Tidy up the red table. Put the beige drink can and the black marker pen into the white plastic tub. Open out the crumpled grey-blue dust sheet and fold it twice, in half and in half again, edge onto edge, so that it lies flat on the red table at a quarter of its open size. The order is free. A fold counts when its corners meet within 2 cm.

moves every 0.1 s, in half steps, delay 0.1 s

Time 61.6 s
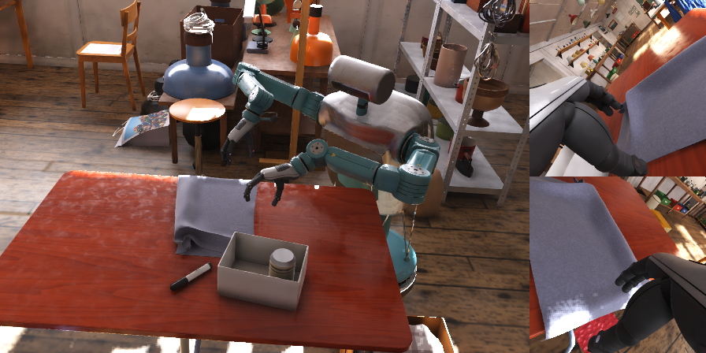C531 R485712634509600496418505443080t515499625i521595625m504594625e487669722 L505707564464592483588540527080t515500624i521406625m504406625e608676542

R475492494497458496500 L516498570504500510500
R472494492497460496500 L511506569501500508500
R470494493497460496500 L511506567501500508500
R469492497495460497500 L509506569499500508500e464502518
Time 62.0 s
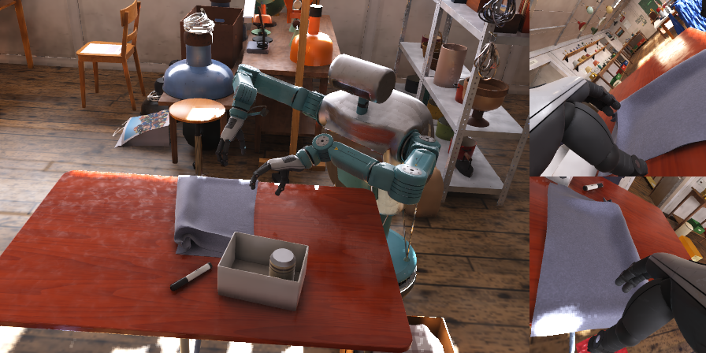C531 R479710632514599497438506422080t515499625i521595625m504594625e487672726 L508707578457589485585545528080t515500624i521406625m504406625e605677543

R465496500492460499500 L509508565499498506500e461500521
R460500504486462502500 L507512566497498507500e456504525
R457502509483464505500 L505512566e454506528
R452504514479466506500 L505512566497500505500e453506532
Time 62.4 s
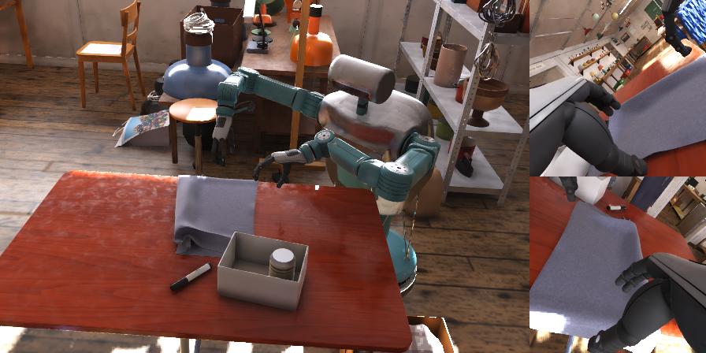C531 R472710632516599495463501407080t515499625i521595625m504594625e487675727 L510708593452586484582550528080t515500624i521406625m504406625e597678548

R448508519475468506500 L506512564497498507500e453508534
R447512523469472507500 L506512564497498507500e452506540
R447514525467476507500 L507512566499498506500e452506542
R445516525466478505500 L505512566499498506500e453506546
